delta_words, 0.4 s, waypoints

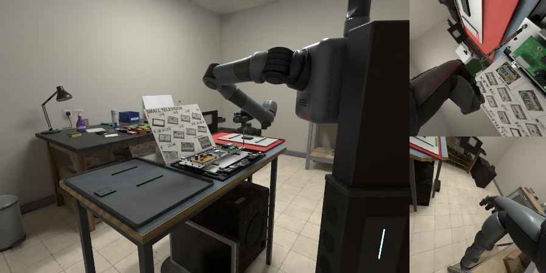R 983 187 1140, 0 100 0, -20 0 98, 96, tips 17 -26 116, 31 121 114, 6 122 115, -20 122 111. L 145 184 1226, -98 18 2, -6 -20 -98, 0, tips 23 -36 94, 25 -44 67, 6 -39 65, -13 -38 60. Base. Camera 370, 0 22 98, 100 1 0

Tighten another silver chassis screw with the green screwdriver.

R right 0t500497498i500500501m500500500r500500500 L right 3 near 20 ccw 17t500499500i500499497m500499494r500499498 B500500500
